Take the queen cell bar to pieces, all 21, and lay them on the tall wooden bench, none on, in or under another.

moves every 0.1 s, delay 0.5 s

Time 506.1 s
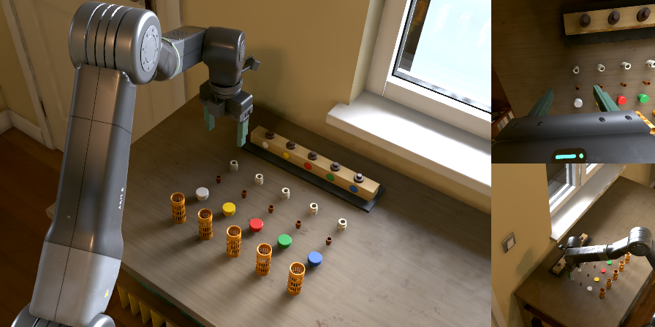C544 R500706483501600500582500443078e467602411

R463482483
R464481482
R465481482
R466483484
R468484486
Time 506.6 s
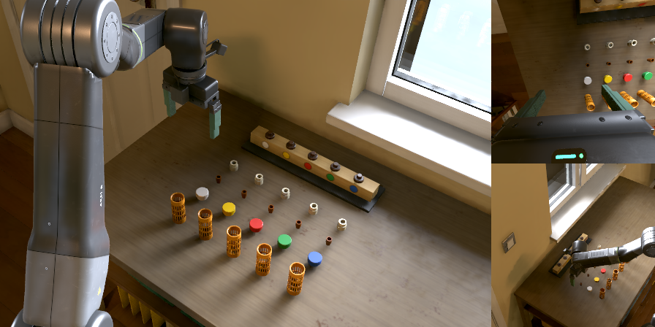C544 R481693476501600500582499443110e457591399

R473486488
R478488489
R483490491
R487492493
R492494495
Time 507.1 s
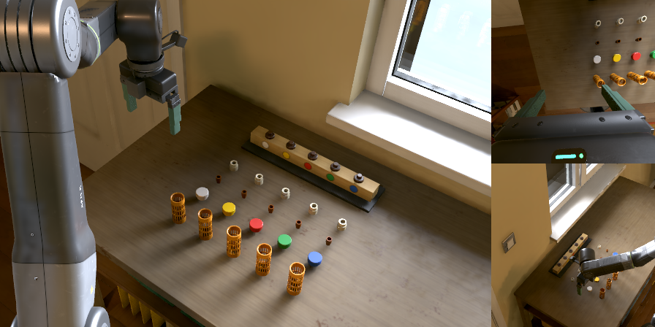C544 R462684468501600500582499443110e449584387

R495496496
hold
hold
hold
hold
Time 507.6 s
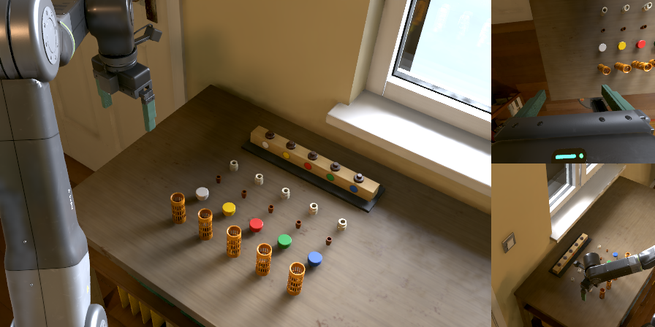C544 R452679464501600500582499443110e445581380

R500499499
hold
hold
hold
hold
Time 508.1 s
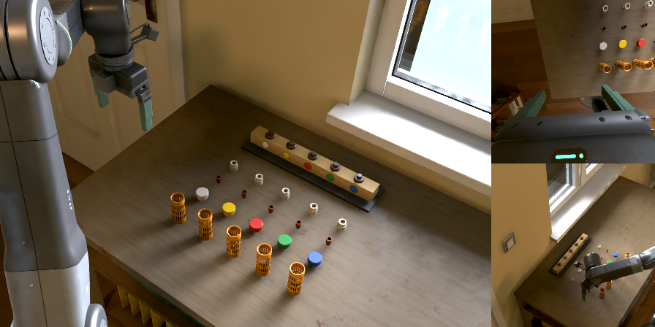C544 R451678463501600500582500443110e444581379

hold
hold
hold
hold
